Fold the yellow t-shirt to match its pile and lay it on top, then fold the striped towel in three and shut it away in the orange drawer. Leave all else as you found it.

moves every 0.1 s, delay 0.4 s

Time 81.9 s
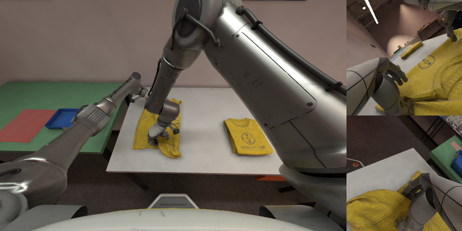C550 R484649326523597507407524474051t513517634i525584635m507585635r489585631e516512318 L482648387541591491411542519050t513482633i525416635m507416636r489416631e420592319 E500550

hold
hold
Ri500500499
L501499498500500501500
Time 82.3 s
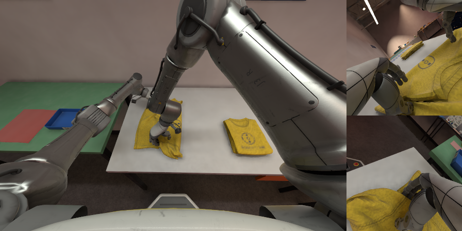C550 R486649327523597507407524474051t513517634i525584636m507585635r489585631e518512319 L484648387542591491412542520050t513482634i525416635m507416636r489416631e420592318 E500550

R503499500500500502500 L503499497501500504500e500495503
R505499500499500504500 L506498497501500507500
R506499500498500505500 L507498497502499508500
R505499501499500505500i500500501 L507498497502500508500
R504499500499500505500 L505499497502500509500
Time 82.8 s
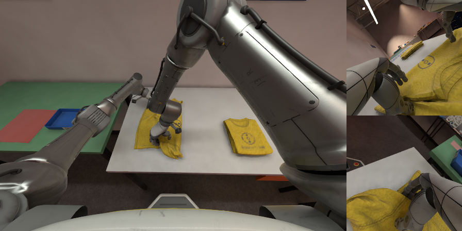C550 R486649327523597507407524474051t513517634i525584635m507585635r489585631e518512319 L484648387541591491411541520050t513482634i525416635m507416636r489416631e420592318 E500550

R503498499499500505500 L505498498502500509500
R503498499498500505500 L504498498502500508500
R503499500498500505500t500502500i500499500m500498500r500499500 L504498498502500508500t500499500r500502500
R502500500499500505500t500505500i500497500m500499500r500495500 L503499498502500508500t500494499i500503499m500502499r500505500
